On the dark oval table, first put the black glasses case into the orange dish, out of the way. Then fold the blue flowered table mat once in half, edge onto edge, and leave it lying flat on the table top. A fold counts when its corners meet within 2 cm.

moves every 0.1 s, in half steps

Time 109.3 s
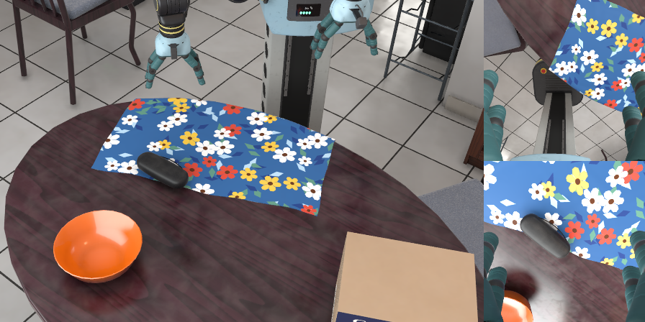C544 R462745573500600500599500513112t519434631i519566631m481566631r481434631e445681647 L562710557500600500401500487112t519566631i519434631m481434631r481566631e606675617

R500498503t500501500i500499500m500499500r500501500 L502500504
R502498504500488500500t500512500i500488500m500488500r500512500
R503498502500470500500
R503498502500442500500t500511499i500489499m500489499r500511499
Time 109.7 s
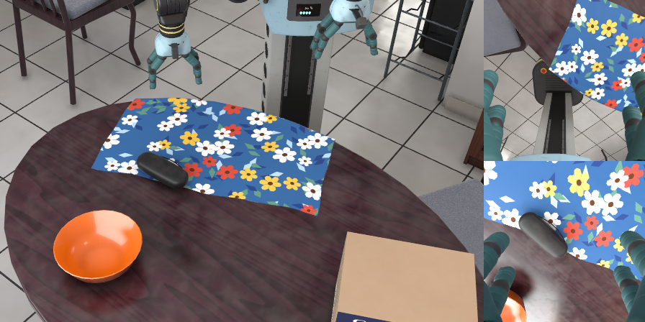C544 R462745573500600500597500523094t519445631i519555632m481555632r481445632e445682647 L562710557500600500401500487112t519566631i519434631m481434631r481566631e606675617

R502498501500416500500t500499500i500500499m500500499r500500499
R500500503500392500500t500511501i500484501m500484501r500516501
R500500503500376500500t500504500i500496500m500496500r500504500
R502500504500366500500t500514500i500479500m500479500r500521500
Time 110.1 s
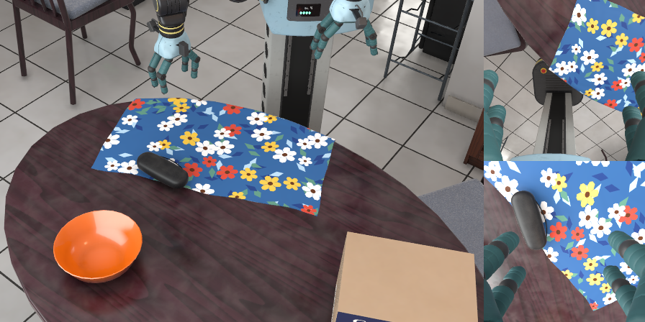C544 R462745573500600501574499568078t519452632i519547632m481547632r481453632e441687647 L562710557500600500401500487112t519566631i519434631m481434631r481566631e606675617

R503498502498362499500t500500499i500498500m500498500r500502500
R503498502498360499500t500497499i500505499m500505499r500495499 L503498502
R502498501498360499500
R502498501499360502500t500497500
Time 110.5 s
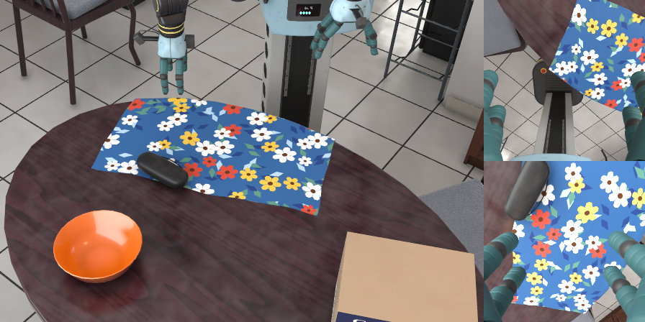C544 R462745573501600500493500600079t519452631i519547631m481547631r481453631e437695646 L562710557500600500401500487112t519566631i519434631m481434631r481566631e606675617

R500498503499360502500
R502498504499362502500
R502500504500366500500
R503500502500374500500
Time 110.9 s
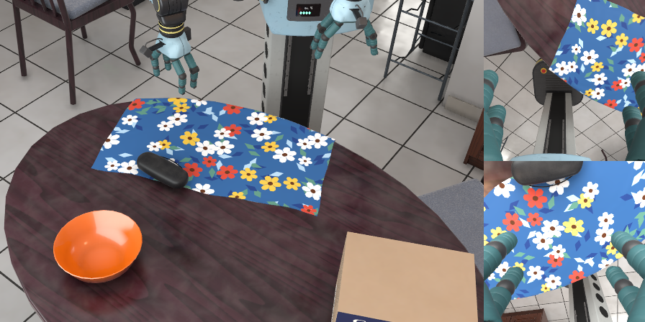C544 R462745573500600500425500566082t519451631i519549631m481549631r481451631e436701644 L562710557500600500401500487112t519566631i519434631m481434631r481566631e606675616

R502500501500384500500
R502498501500396500500
R500498503500410500500
R497500500492428497500
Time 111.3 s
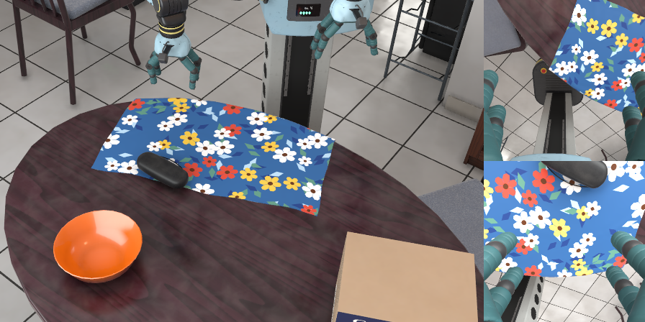C544 R462745573500600501401500514082t519451631i519549631m481549631r481451631e435705643 L562710557500600500401500487112t519566631i519434631m481434631r481566631e606675617

R490500497480446493500
R485502494469462488500
R480502493463468486500
R479502492462472484500
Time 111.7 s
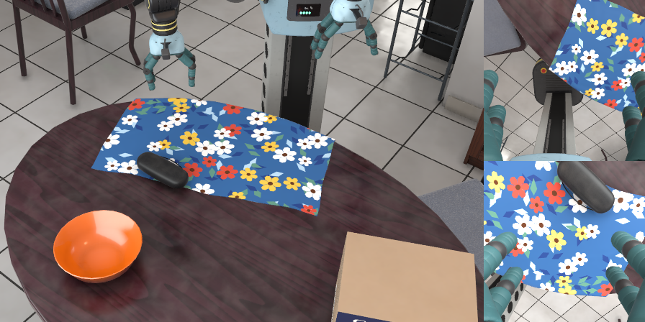C544 R460746571508599485401507489082t519451631i519549631m481549631r481451631e435701651 L562710557500600500401500487112t519566631i519434631m481434631r481566631e606675617

R477504491462472484500
R477504491462472484500
R477504491462472484500
R478504489463472483500
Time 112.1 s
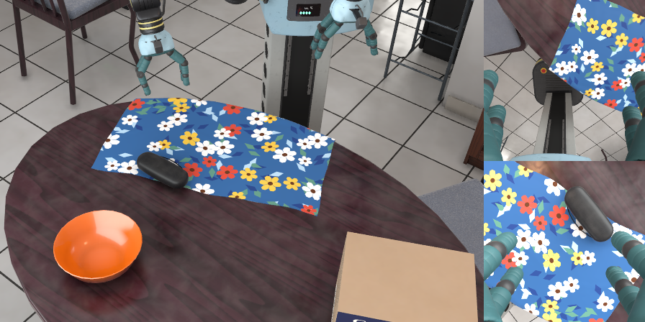C544 R456747569521592467405512471082t519451631i519549631m481549631r481451631e436701662 L562710557500600500401500487112t519566631i519434631m481434631r481566631e606675616

R478504489463472483500
R478504489463472483500
R478504489462472484500
R478506489462472484500
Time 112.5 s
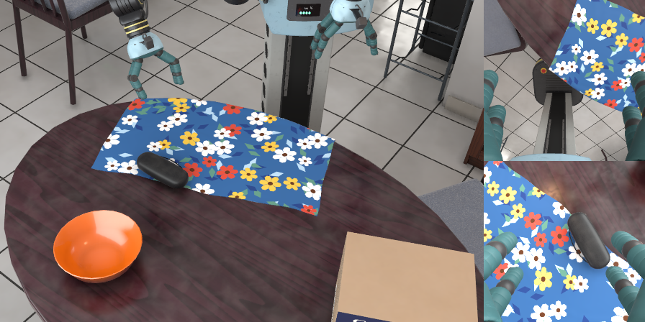C544 R453748566537581454413513453082t519451631i519549631m481549631r481451631e437705668 L562710557500600500401500487112t519566631i519434631m481434631r481566631e606675616

R478506489462472484500
R478506489463472486500
R478506489463472486500
R479506487462472484500
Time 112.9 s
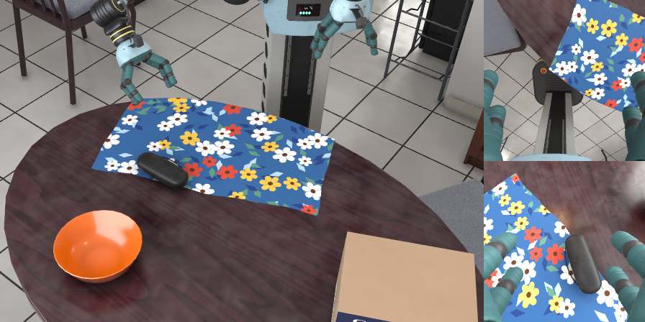C544 R449749564552566446423509437082t519451631i519549631m481549631r481451631e436711669 L562710557500600500401500487112t519566631i519434631m481434631r481566631e606675616

R479506487462472484500
R481504489466474485500
R483504490469478488500
R489502492477484491500
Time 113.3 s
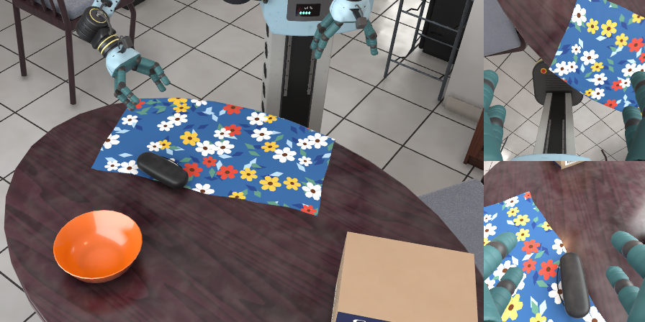C544 R446749562565550443433502426082t519451631i519549631m481549631r481451631e434717667 L562710557500600500401500487112t519566631i519434631m481434631r481566631e606675616

hold
R499498502494496498500
hold
hold
hold
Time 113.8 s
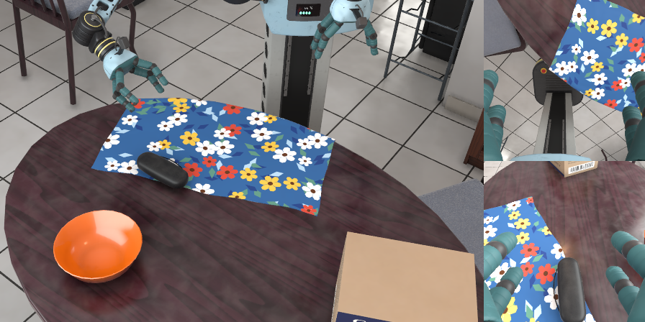C544 R446749561567547443435500424082t519451631i519549631m481549631r481451631e434719665 L562710557500600500401500487112t519566631i519434631m481434631r481566631e606675616

hold
hold
R503498502
hold
R504498505
hold
R502498504
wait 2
L502500504
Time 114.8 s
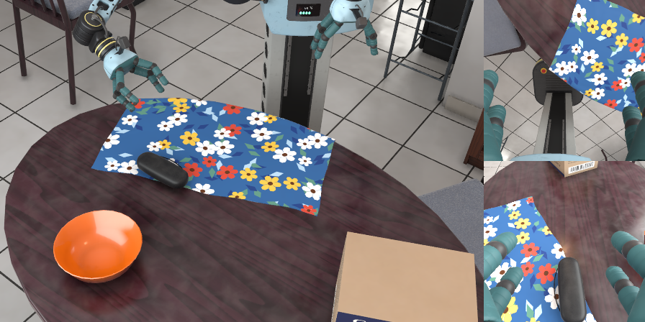C544 R446749562567547443435500424082t519451631i519549631m481549631r481451631e434719666 L562710557500600500401500487112t519566631i519434631m481434631r481566631e606675616

R502506501e500512497 L502508504e498510499
R502520501e500524497 L502520504e498524499
R502536501e500540497 L502538504e497540498
R502552501e500550497 L503554502e498550499
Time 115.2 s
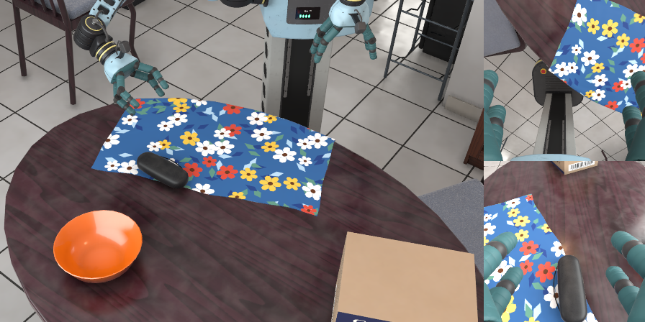C544 R446753561567547443435500424082t519451631i519549631m481549631r481451631e434722665 L562714557500600500401500487112t519566631i519434631m481434631r481566631e606677616

R503562502e500554497 L503564502e501554498
R502560504e500556497 L503562502e501556498
R502556504e500554497 L502556504e498556499
R502552504e500556497 L502552504e497556498
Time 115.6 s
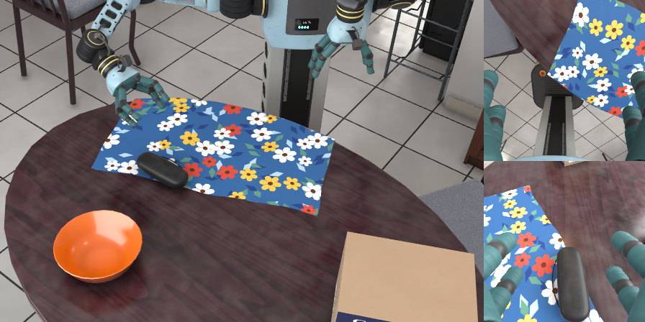C544 R446762561567547443435500424082t519451631i519549631m481549631r481451631e434731665 L562723557500600500401500487112t519566631i519434631m481434631r481566631e607686616

R502552501e500554497 L502552504e496556499
R502554501e500554497 L503554502e497556498
R502552501e500554497 L503554502e497556498
R502550501e500554497 L503552502e497556498
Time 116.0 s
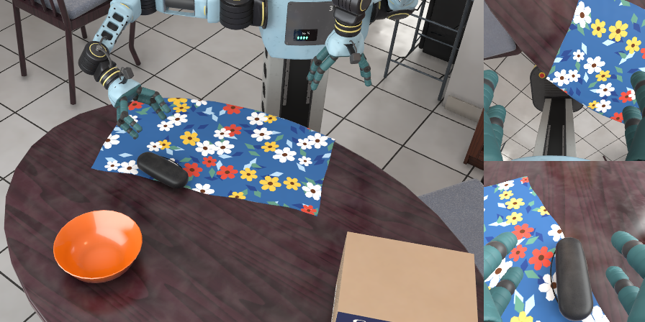C544 R446773561567547443435500424082t519451631i519549631m481549631r481451631e434740665 L562733557500600500401500487112t519566631i519434631m481434631r481566631e607695616

R502550504e500554497 L502552504e496556499
R502550504e500554497 L500552503e496558499
R502546504e500554497 L500546503e493558500
R502532501e500546497 L500534503e490552500
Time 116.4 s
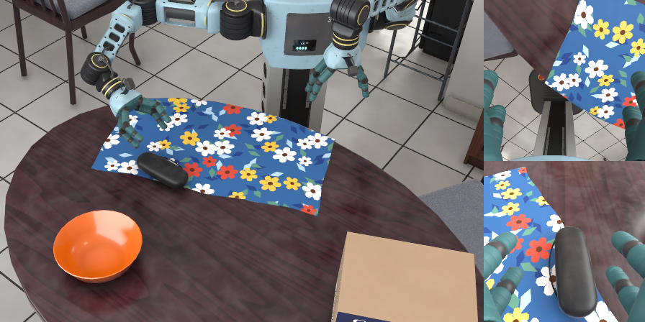C544 R446781562567547443435500424082t519451631i519549631m481549631r481451631e434749665 L562741557500600500401500487112t519566631i519434631m481434631r481566631e607704616

Re500530497
hold
hold
hold
R510516490 L503500502
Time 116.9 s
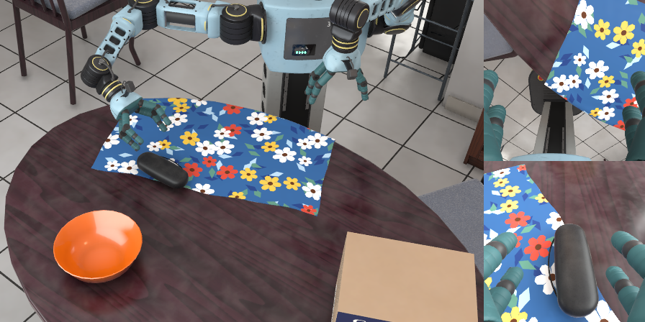C544 R446782561567547443435500424082t519451631i519549631m481549631r481451631e434752665 L561743557500600500401500487112t519566631i519434631m481434631r481566631e606708616

R519532474
R530552460
R534562450e493520452 Le498502499
R535566452499498502500e495530452
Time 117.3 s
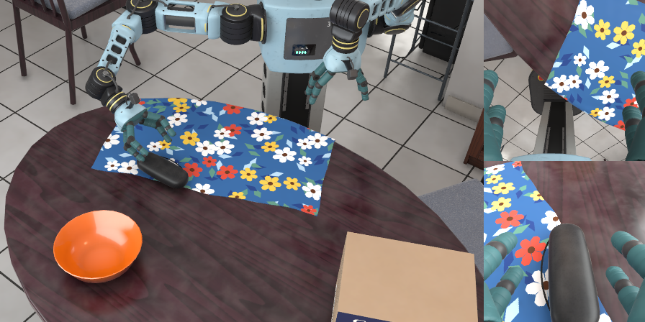C544 R450789556568547443435500424082t519451631i519549631m481549631r481451631e433754660 L562743557500600500401500487112t519566631i519434631m481434631r481566631e606708616

R534562458e498540456
R531554468e499540467
R524544478e501534478
R515528489e501520486 L502500504
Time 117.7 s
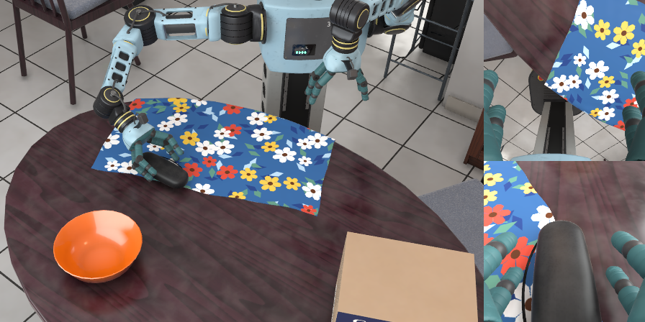C544 R454799549568547444436500423082t519451631i519549631m481549631r481451631e433760654 L562743557500600500401500487112t519566631i519434631m481434631r481566631e606708616

R508514496e500510493
Re501506498
hold
hold
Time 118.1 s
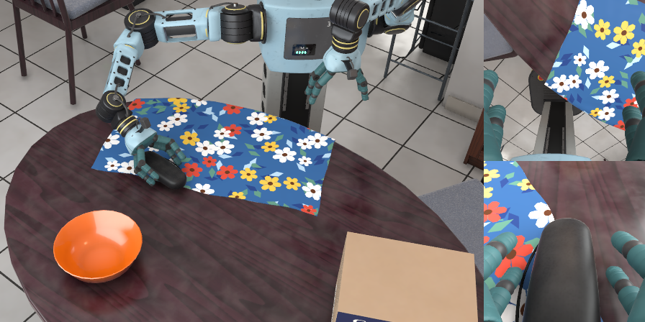C544 R455801549568547443436500423082t519451631i519549631m481549631r481451631e433761654 L562743557500600500401500487112t519566631i519434631m481434631r481566631e606708616

hold
hold
Rt500512500i500487500m500487500r500513500
hold
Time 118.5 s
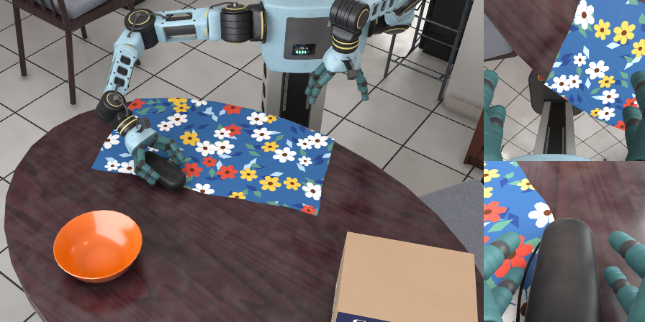C544 R455801549568547443436500423070t519457631i519543631m481543631r481456631e433762654 L562743557500600500401500487112t519566631i519434631m481434631r481566631e606707616

Rt500511500i500488500m500488500r500506500
Rt500503500i500498500m500499500
Rt500502500i500496500m500493500r500508500
Rt500506499i500488499m500484499r500517499
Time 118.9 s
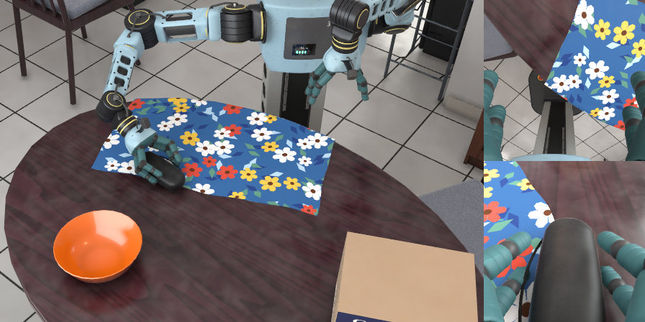C544 R455801549568547443436500423055t519464631i519536631m481541631r481459631e433762654 L562743557500600500401500487112t519566631i519434631m481434631r481566631e606707616

Rt500512497i500479496m500475496r500526496
Rt500511498i500482496m500475496r500524496
Rt500515497i500481494m500472493r500526494
Rt500512498i500489497m500474494r500523495
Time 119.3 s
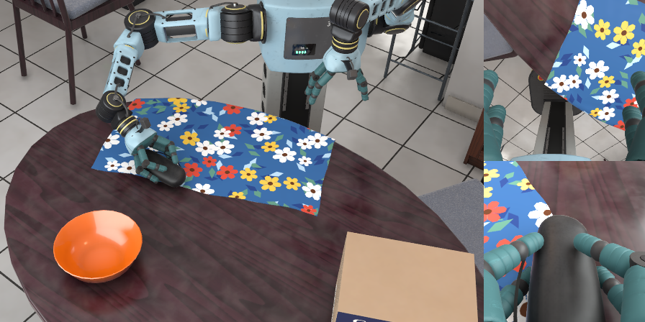C544 R455801549568547443436500423025t519475629i519516627m481535631r481468631e433762654 L562743557500600500401500487112t519566631i519434631m481434631r481566631e606707616

Rt500505500i500499501m500479496r500517497
Rt500500501i500508503m500483497r500511498
Rt500498501i500512504m500487498r500508499
Rt500497501i500511503m500489499r500506499
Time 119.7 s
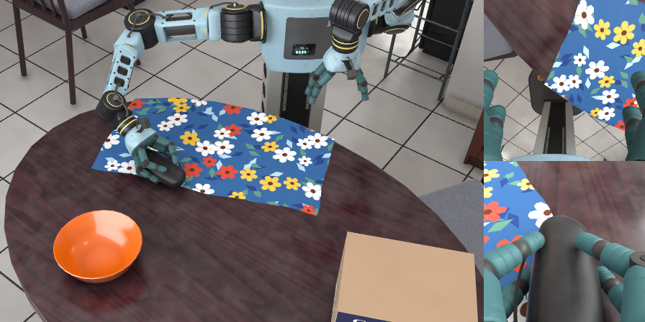C544 R455801549568547443436500423028t519475630i519519629m481535631r481468631e433762654 L562743557500600500401500487112t519566631i519434631m481434631r481566631e606707616

Rt499497500i500509502m500491499r500505499
Rt499497500i500506501m500493499r500504499
R502492501500502500500t500497500i500505500m500494499r500504499
R498468496500506500500i500504501m500495500r500504500
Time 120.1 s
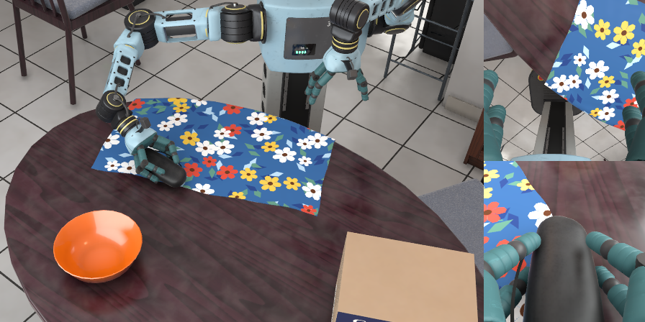C544 R455801548567547443436500423039t519472630i519527630m481535631r481465631e433762654 L562743557500600500401500487112t519566631i519434631m481434631r481566631e606707616

R495438489500512500500t500500501i500499500m500492499r500507499
R490404480500518500500t500504499i500493499m500487498r500513498
R489384472500522500500t500508498i500487496m500480496r500519496
R482380457500526500500i500490497m500481496
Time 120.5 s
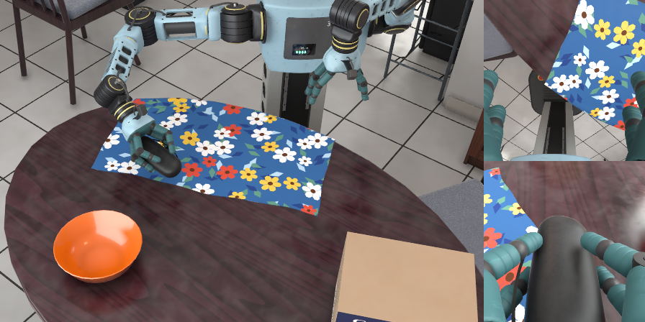C544 R453786545561547437428500430029t519474630i519519629m481534631r481467631e433760655 L562743557500600500401500487112t519566631i519434631m481434631r481566631e606707616

R475388442498530499500t500503500i500498500m500486498r500513498
R472414433498538499500t499499500i500505501m500489498r500509499
R469440428498544499500t499498501i500508502m500491499r500507499
R467464424497548500500t500497501i500508502m500492499r500505500
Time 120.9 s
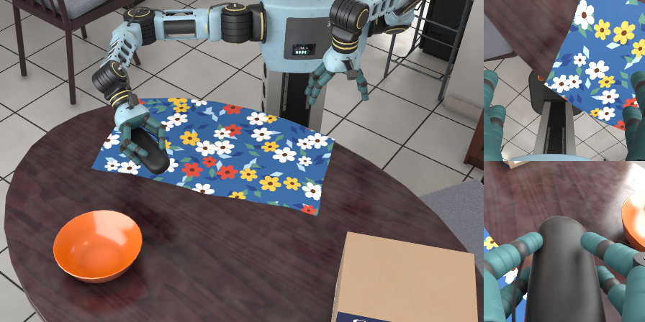C544 R448773533547547426415501447033t519473630i519523630m481535631r481467631e432757650 L561743557500600500401500487112t519566631i519434631m481434631r481566631e606707616

R463478416497550500500t500497501m500493500r500505500
R460490409499552502500i500505501m500494500r500504500
R458496405499552502500t500498500m500495499
R458498405499552502500t500501500i500500499m500493499r500507499
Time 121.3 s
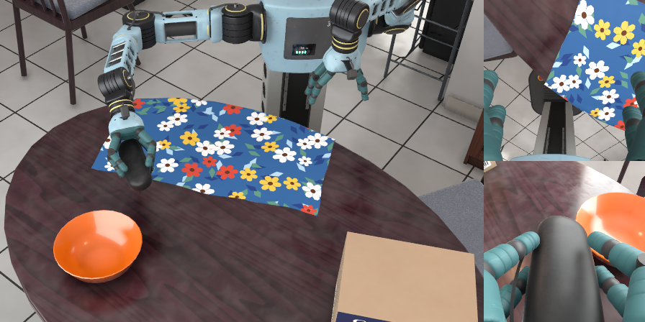C544 R441771517524548416404501472041t519471631i519528631m481534631r481465631e433754641 L562743557500600500401500487112t519566631i519434631m481434631r481566631e606707617

R458498405499552502500t500504499i500494499m500488498r500512498
R459498403499552502500t500507499i500489498m500483497r500517497
R458500402499552502500
R458500402499552502500t500503500i500498500m500486498r500512498
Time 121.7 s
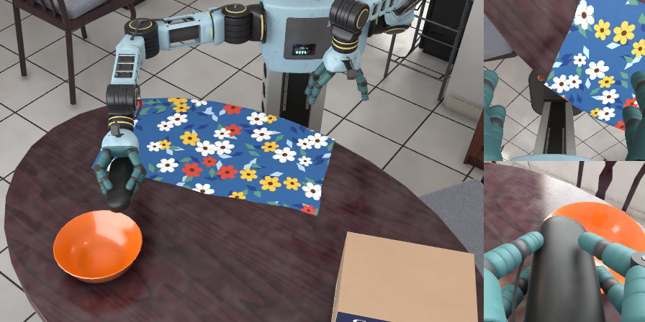C544 R433771501500548412400501500028t519475630i519519629m481534631r481468631e436752628 L562743557500600500401500487112t519566631i519434631m481434631r481566631e606707617

R458500402498552503500t500499500i500504501m500489499r500508499e552484392
R458500402498552503500t499498500i500507501m500491499r500506499
R459496403498550503500t499498500i500507501m500493499r500505499
R463496416498546503500t500498500m500494499r500504499
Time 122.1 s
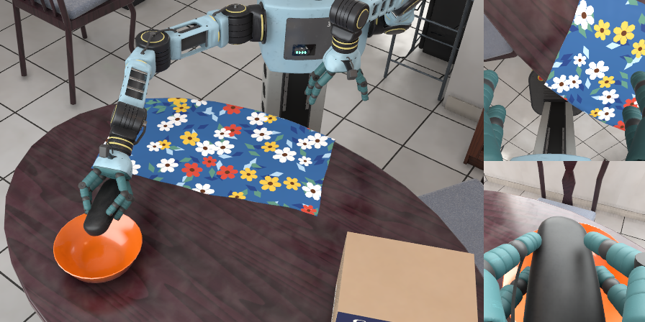C544 R425772484476548416404501528037t519472630i519526630m481535632r481466631e446750610 L561743557500600500401500487112t519566631i519434631m481434631r481566631e606707617

R471496432498538503500t500498500i500504500
R482496457498526503500i500502500
Rt500502500i500497500m500490499r500510499
Rt500506499i500491498m500484497r500516497
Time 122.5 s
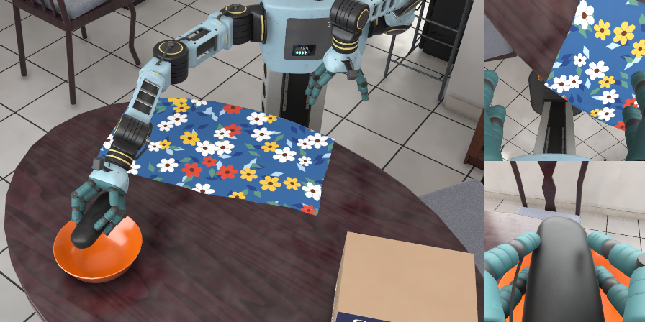C544 R422772477465547419408501540040t519471630i519527630m481534631r481466631e458749597 L562743557500600500401500487112t519566631i519434631m481434631r481566631e606707617

Rt500509498i500486497m500480496r500520496
Rt500506499i500492498m500483497r500516497
R502498504t500501500i500501500m500487498r500511498
R502512504t500498501i500508502m500490499r500507499
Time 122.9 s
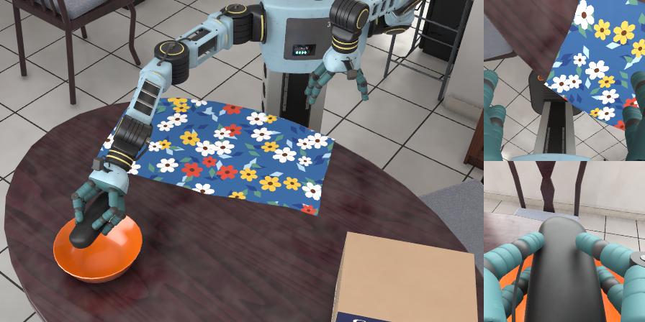C544 R422772477464547419409500541028t519475630i519519629m481535631r481468631e459749596 L562743557500600500401500487112t519566631i519434631m481434631r481566631e606707617

R502538504t499497501i500509502m500492499r500505500
R502564504t499497500i500508501m500493499r500504499
R502580504t500497500i500505501m500494499r500504499
R504580505i500504500m500495499
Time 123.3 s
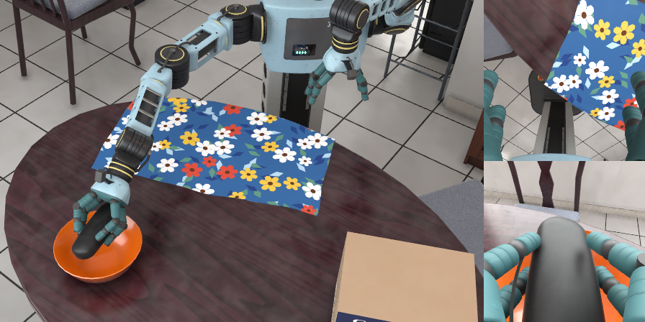C544 R421782476464547419409500541040t519471630i519527630m481534631r481466631e459753596 L561743557500600500401500487112t519566631i519434631m481434631r481566631e606707617

R504570505t500499500i500501500m500493499r500506499
R504558505t500504499i500494499m500488498r500512498
R502548507t500508499i500488498m500482497r500518497
R502536507t500510498i500486497m500478496r500521496
